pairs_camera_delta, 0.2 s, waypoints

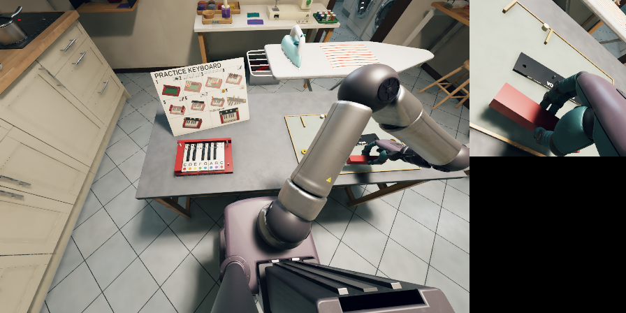R 565 7 661, -1 50 87, -1 -87 50, 24, tips 15 28 124, 23 68 125, 6 67 125, -10 41 57, -21 40 52. Base. Head -4 60. Camera 667, 0 -50 -87

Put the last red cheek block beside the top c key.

position x=-19 y=-3 z=-2 rotation rx=-0.1 ry=-1.4 rz=-2.4 grip=-15 thumb thumb_x=+2 thumb_y=+16 thumb_z=-4 index index_x=-1 index_y=-8 index_z=-2 middle middle_x=+0 middle_y=-9 middle_z=-3 ring ring_x=+0 ring_y=+1 ring_z=-1 little little_x=+0 little_y=+1 little_z=-1
